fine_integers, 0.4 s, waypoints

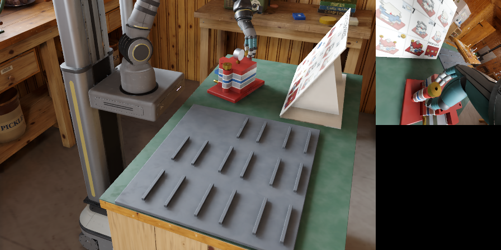R 438 173 127, 0 0 -100, 53 -84 0, 44, tips 13 11 104, 18 67 105, 3 67 105. Base. Camera 728 -1112 657, -32 77 -55, 92 38 -1
43779,17337,12730,-30155,-8743,-59,4423,1287,1056,10432,1791,6746,10518,329,6733,10516,0,0,0

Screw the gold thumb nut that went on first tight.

43789,17344,12715,-30144,-8780,-47,2034,1291,2039,10440,1790,5856,10525,330,5804,10523,-1,-2,0
